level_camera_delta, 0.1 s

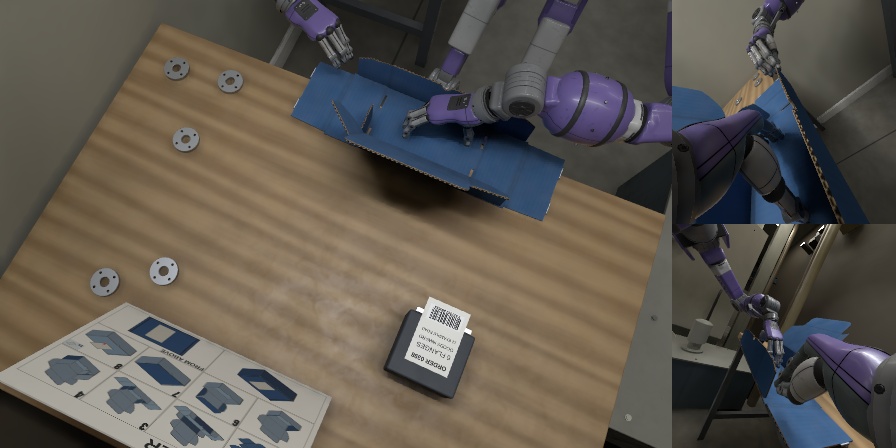R 11 940 650, 50 79 -36, 45 -59 -67, 0, tips 15 45 123, 21 51 126, 5 49 124, -13 51 122. L 199 977 491, -8 99 -14, 95 3 -33, 96, tips 16 14 121, 21 -101 125, 4 -106 125, -13 -107 122. Base. Camera 1792, -1 96 29, 100 1 0

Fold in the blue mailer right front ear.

R522502524498490500500t504525487i498482491m500493496r500501500 L503518498500500499492t502494501i501509502m500501500r500500500 B500500500
